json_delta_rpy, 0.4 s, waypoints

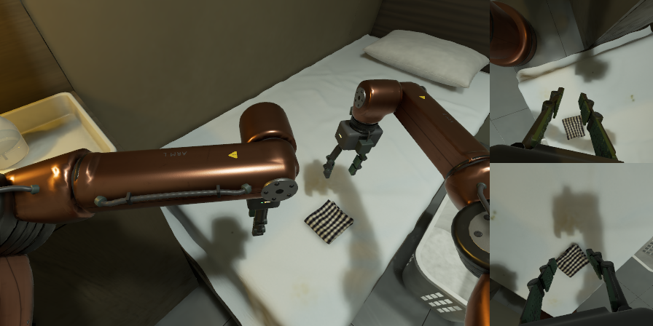R 897 -278 704, 1 0 -100, 17 -98 0, 71. L 679 -14 778, 0 2 -100, 98 17 0, 38. Camera 405 2 1293, 66 2 -75, 3 -100 0

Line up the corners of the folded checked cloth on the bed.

{"done": true}
